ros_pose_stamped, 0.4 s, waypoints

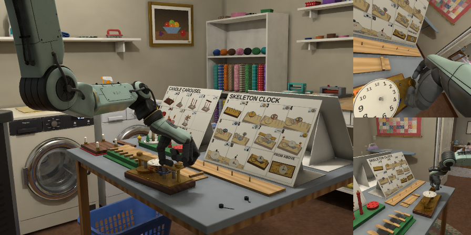R 503 -98 74, -1 0 -100, 33 -94 -1, 15, tips 22 32 128, 23 80 130, 8 52 89, -13 48 80. Base. Camera -456 -642 415, 86 49 -16, 49 -87 -3
pose: {position: {x: 0.5029, y: -0.0984, z: 0.0735}, orientation: {x: -0.986, y: -0.168, z: 0.007, w: 0.001}}
gripper: {position: 0.0152}
thumb: {thumb_x: 0.0218, thumb_y: 0.0318, thumb_z: 0.1283}
index: {index_x: 0.0231, index_y: 0.0801, index_z: 0.1304}
middle: {middle_x: 0.0082, middle_y: 0.0521, middle_z: 0.0892}
ring: {ring_x: -0.0132, ring_y: 0.0480, ring_z: 0.0798}
base: {forward: 0.0000, left: 0.0000, turn_left: 0.000}

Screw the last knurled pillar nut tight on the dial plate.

pose: {position: {x: 0.5053, y: -0.0994, z: 0.0735}, orientation: {x: -0.918, y: -0.396, z: 0.001, w: 0.001}}
gripper: {position: 0.0153}
thumb: {thumb_x: 0.0218, thumb_y: 0.0324, thumb_z: 0.1278}
index: {index_x: 0.0226, index_y: 0.0799, index_z: 0.1302}
middle: {middle_x: 0.0082, middle_y: 0.0520, middle_z: 0.0886}
ring: {ring_x: -0.0132, ring_y: 0.0480, ring_z: 0.0799}
base: {forward: 0.0001, left: 0.0000, turn_left: 0.000}
